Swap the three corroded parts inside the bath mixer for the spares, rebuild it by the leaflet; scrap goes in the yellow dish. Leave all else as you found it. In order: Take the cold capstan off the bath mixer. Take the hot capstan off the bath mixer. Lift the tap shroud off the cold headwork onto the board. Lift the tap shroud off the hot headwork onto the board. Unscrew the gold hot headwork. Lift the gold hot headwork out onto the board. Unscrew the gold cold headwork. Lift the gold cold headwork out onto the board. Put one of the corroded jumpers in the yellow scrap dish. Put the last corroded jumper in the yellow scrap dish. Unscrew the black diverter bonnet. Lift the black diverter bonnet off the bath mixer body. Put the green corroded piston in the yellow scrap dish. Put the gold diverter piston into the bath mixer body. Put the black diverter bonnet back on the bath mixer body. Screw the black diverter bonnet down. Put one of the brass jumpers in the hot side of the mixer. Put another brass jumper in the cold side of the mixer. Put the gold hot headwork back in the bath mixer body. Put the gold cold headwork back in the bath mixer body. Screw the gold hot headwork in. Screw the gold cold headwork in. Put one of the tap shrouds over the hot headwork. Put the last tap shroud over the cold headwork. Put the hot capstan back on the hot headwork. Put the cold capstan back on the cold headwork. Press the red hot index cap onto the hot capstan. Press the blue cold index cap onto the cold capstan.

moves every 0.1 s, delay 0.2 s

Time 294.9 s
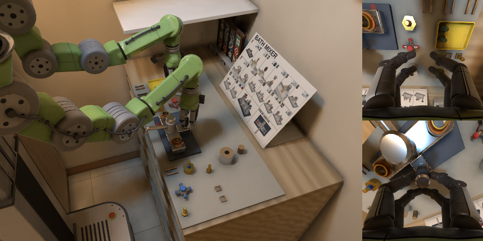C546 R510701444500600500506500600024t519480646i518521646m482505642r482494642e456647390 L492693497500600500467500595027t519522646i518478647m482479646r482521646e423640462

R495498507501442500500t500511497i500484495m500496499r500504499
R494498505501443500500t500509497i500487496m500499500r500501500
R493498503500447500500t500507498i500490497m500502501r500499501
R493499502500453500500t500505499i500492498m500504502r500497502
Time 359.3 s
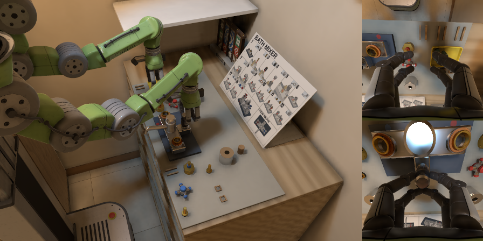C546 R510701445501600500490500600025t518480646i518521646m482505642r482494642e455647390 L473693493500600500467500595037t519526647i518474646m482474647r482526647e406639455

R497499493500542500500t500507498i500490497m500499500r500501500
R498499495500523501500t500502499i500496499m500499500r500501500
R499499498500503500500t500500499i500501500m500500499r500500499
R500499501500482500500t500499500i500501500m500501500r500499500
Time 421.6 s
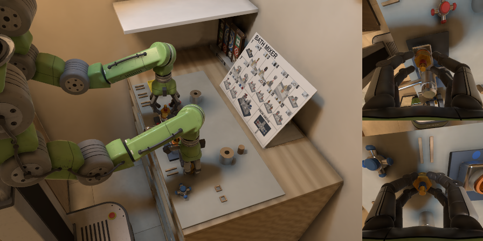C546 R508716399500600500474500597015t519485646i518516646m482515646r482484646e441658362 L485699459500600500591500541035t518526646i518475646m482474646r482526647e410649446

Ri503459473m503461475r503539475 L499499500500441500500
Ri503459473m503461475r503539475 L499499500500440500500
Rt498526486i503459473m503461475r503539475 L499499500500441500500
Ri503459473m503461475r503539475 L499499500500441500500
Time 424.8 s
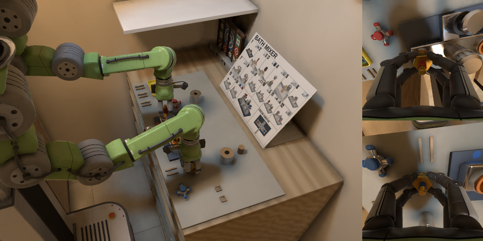C546 R509716399500600500474500597015t518485646i518516646m482515646r482484646e441658362 L485702458500600500485500401016t519514645i518483645m482485645r482516645e409635446

Ri503459474m503461476r503539476 L499499499500554500500t499471482i500545468m500542471r500456469
Ri503459473m503461475r503539475 L499499499500555500500t499469481i500547466m500543469r500455467
Ri503459474m503461476r503539476 L499498499500555500500
Rt499526486i503459474m503461476r503539476 L499498499500555500500
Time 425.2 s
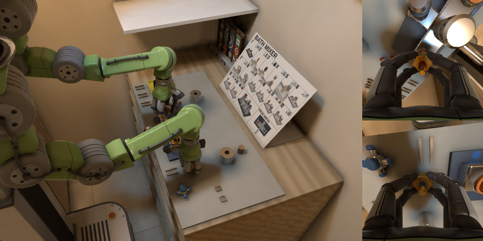C546 R509716399500600500474500596015t518485646i518516646m482515646r482484646e441658362 L485702458500600500425500434015t519514645i518483645m482486645r482516645e409638446

Ri503459474m503461476r503539476 L499498499500554500500
Ri503459474m503461476r503539476 L499498499500554500500
Ri502459473m503461475r503539475 L499498499500555500500
Ri502459473m503461475r503539475 L499498499500555500500
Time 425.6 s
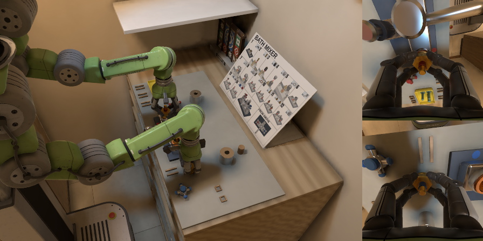C546 R509716399500600500474500596015t519485646i518515646m482515646r482484646e441658362 L485703458500600500400500509015t519514645i518483645m482486645r482516645e409641446

Rt499527486i502459473m503461475r503539475 L499498499500554500500
Ri502459473m503461475r503540475 L499498499500554500500
Ri502459473m503461475r503540475 L498498499500555500500
Ri503459473m503461475r503539475 L498498499500555500500
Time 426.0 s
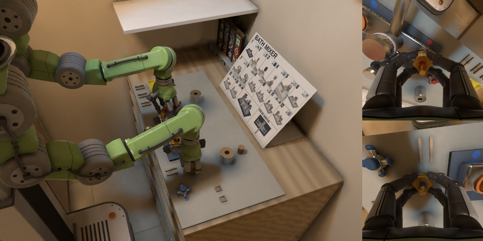C546 R509716399500600500474500596015t519485646i518516646m482515646r482484646e441658362 L485703458500600500437500578015t519514645i518483645m482486645r482516645e409644446

Ri503459473m503461475r503539475 L498498499501555500500
Ri503459473m503461475r503539475 L498498499501555500500
Rt498526486i503459474m503461476r503539476 L498498500500548500500
Ri503459474m503461476r503539476 L498498500500538500500
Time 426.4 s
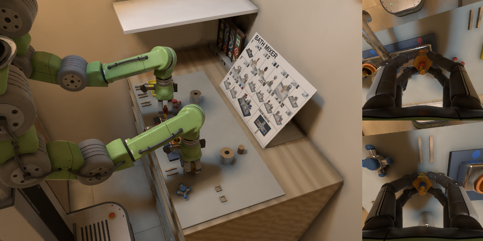C546 R509716399500600500474500597015t519485646i518516646m482515646r482484646e441658362 L485703458500600500513500599015t519514645i518483645m482486645r482516645e409647446

Ri503459474m503461476r503539476 L498498500501525500500i501547466m501541470r501454467
Ri503459474m503461476r503539476 Li501547466m501540471r501456468
Ri503459473m503461475r503539475 L498498502500503500500t495470482i501547467m501536474r501463474
Ri503459473m503461475r503539475 Lt495471482i501546467m501535474r501463474
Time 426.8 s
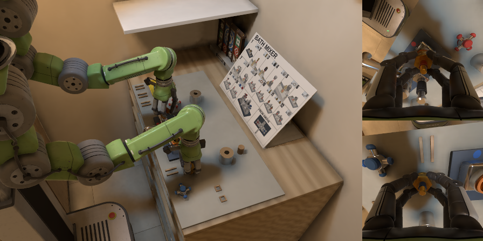C546 R509716399500600500474500597015t519485646i518516646m482515646r482484646e441658362 L485703457500600500558500582015t522514644i518482645m482491644r482511643e409649446

Ri503459473m503461475r503539475 Li501546468m501534475r501464475
R499497500t499527486i503459473m503461475r503540475 Lt498484493i501527488m501519490r501480490
R499493500i503459473m503461475r503540475 L498497502t501500500i500501500m500501500r500499500
R498485502500499500500i503459473m503461475r503540475 Lt500501500i500500501m500499500r500501500
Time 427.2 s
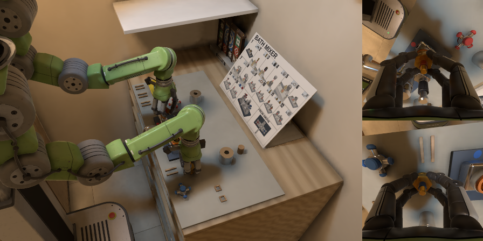C546 R509716399500600500474500597015t519485646i518515646m482515646r482484646e441658362 L485703457500600500558500582016t522514644i518482645m482491644r482511643e409649446

R497476503500497500500i503459473m503461475r503539475 Lt499502500i500499500m500499500r500501500
R495468507500493499500i503459474m503461476r503539476 Li500500499m500499499r500501499
R493464512500486500500i503459474m503461476r503539476 Lt499502499i500499499m500498499r500502499
R489465521500477500500i503459474m503461476r503539476 L497496501t498507501i500496500m500489501r500510501
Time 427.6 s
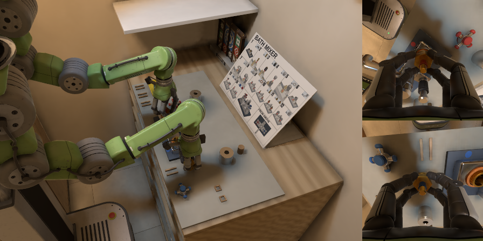C546 R508707400500600500469500595015t519485646i518516646m482515646r482484646e441655362 L486702457500600500559500581022t523517645i518478646m482488645r482513644e410649446

R485470529500467500500t498526486i503459474m503461476r503539476 L498492501t498509501i500494500m500486501r500513502
R482477535500460500500i503460474m503462476r503539476 L498485501t497507502m500488502r500513503
R482484537500458501500i503460474m503462476r503539476 L498476501t498503501i500499500m500495501
R484491532500463501500i503459474m503461476r503539476 L499469500i500502501r500501501
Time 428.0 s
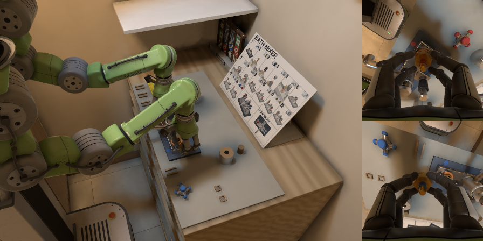C546 R503695411501600500431500572015t519485646i518515646m482515646r482484646e441649367 L485699458500600500558500581035t520525646i518473646m482476646r482525646e410647446

R488496523500473500500i503459473m503461475r503539475 L499464499r500498500
R493500513501484500500t499527486i503459473m503461475r503539475 L500461500500499500500
R497501505501493500500i503459473m503461475r503539475 L503461503500497500500
R498502501i503459473m503461475r503539475 L508467509500492501500
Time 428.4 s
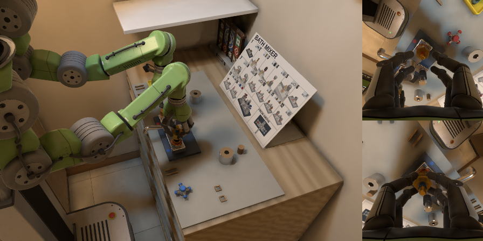C546 R498693422500600500407500538015t519485646i518515646m482515646r482484646e441646372 L485684458500600500558500582034t519526646i518475647m482475646r482526647e411640446

R499501500i503459474m503461476r503539476 L515478517500486501500
R499501500i503459474m503461476r503539476 L523491527500480500500
Ri503459474m503461476r503539476 L530504534500474500500
Rt498526486i503459474m503461476r503539476 L533513539500470500500
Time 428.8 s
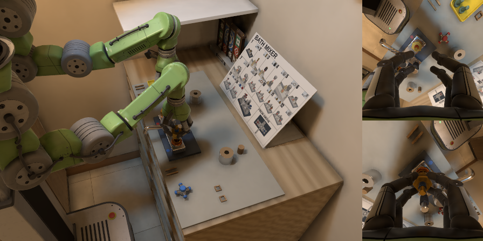C546 R497694423500600500407500536015t519485646i518515646m482515646r482484646e441646372 L492675465500600500541500591034t519526646i518475647m482475646r482525647e419632449

Ri503460474m503462476r503539476 L534517540500469499500
R499499499i503460474m503462476r503539476 L533520539501469498500
Ri503459474m503461476r503539476 L531522537502471498500
Ri503459473m503461475r503539475 L527526532502475498500t499506500i500494499m500494500r500506500
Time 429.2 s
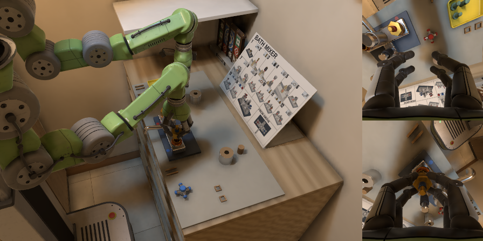C546 R498694423500600500407500536015t519485646i518515646m482515646r482484646e441646372 L506682482498600499498501600034t519526646i518475647m482475646r482525647e434628459

Ri503459473m503461475r503539475 L521529524501481498500t499510500i500489499m500490500r500510500
Ri503459474m503461476r503539476 L513532516501487498500t500509500i500490500
R499499499t499527486i503459473m503461475r503539475 L507533508501493498500
Ri503459473m503461475r503539475 L503531502
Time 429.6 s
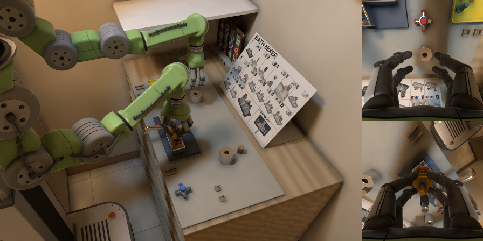C546 R497694423500600500407500536015t519485646i518515646m482515646r482484646e441646371 L516694494499600499469501595051t518534646i518467646m482467646r482533647e444627466

Ri503459473m503461475r503539475 L501524500
Ri503459474m503461476r503539476 L500517499501500499500
Ri503459474m503461476r503539476 L500509499
Ri503459474m503461476r503539476 L500503499
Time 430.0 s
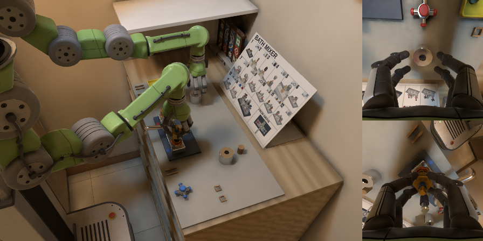C546 R497694423500600500407500536015t519485646i518515646m482515646r482484646e441646371 L517705495499600499467500594055t519536646i518465647m482465646r482535647e446629467

Rt498526486i503460474m503461476r503539476
Ri503460474m503462476r503539476
Ri503460474m503462476r503539476
Ri503459474m503461476r503539476
